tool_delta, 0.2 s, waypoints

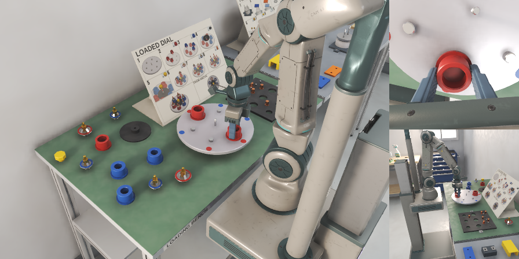R 140 809 955, 1 100 -1, 36 0 93, 47. Base. Camera 885, 0 64 76, 100 0 0

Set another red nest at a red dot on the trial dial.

R500500500500500500515 B500500500
